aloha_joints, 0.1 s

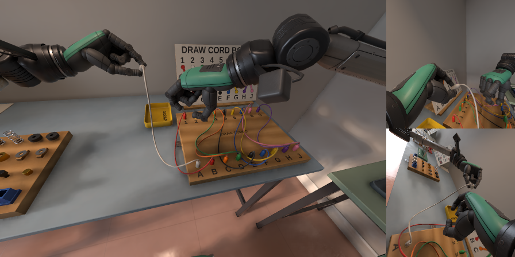R joints 126 66 -89 130 99 -47 7, 460 -60 977, 18 20 -96, 47 84 26, 14, tips 17 26 107, 17 67 108, 6 44 74, -10 40 66, -22 39 59. L joints 79 52 -49 101 141 -38 -22, 562 43 1051, -10 -88 -47, -61 43 -67, 2, tips 15 -34 124, 16 -57 125, 7 -45 63, -10 -43 56, -22 -42 51. Torso joints 128. Base. Camera 214 -18 1165, 71 -18 -69, -19 -98 6
[1.380, 0.913, -0.862, 1.759, 2.455, -0.655, -0.388, 0.02, 0.015, -0.034, 0.124, 0.016, -0.057, 0.125, 0.007, -0.045, 0.063, -0.010, -0.043, 0.056, -0.022, -0.042, 0.051, 2.192, 1.151, -1.555, 2.269, 1.723, -0.825, 0.126, 0.14, 0.017, 0.026, 0.107, 0.017, 0.067, 0.108, 0.006, 0.044, 0.074, -0.010, 0.040, 0.066, -0.022, 0.039, 0.059, 0.128, 0.000, 0.000, 0.000]

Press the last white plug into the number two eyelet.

[1.379, 0.914, -0.861, 1.759, 2.455, -0.655, -0.388, 0.00, 0.016, -0.044, 0.121, 0.018, -0.047, 0.122, 0.007, -0.045, 0.064, -0.010, -0.044, 0.055, -0.022, -0.042, 0.051, 2.239, 1.064, -1.510, 2.197, 1.765, -0.796, -0.042, 0.15, 0.017, 0.026, 0.107, 0.017, 0.067, 0.108, 0.006, 0.044, 0.074, -0.010, 0.040, 0.065, -0.022, 0.039, 0.059, 0.128, 0.000, 0.000, 0.000]
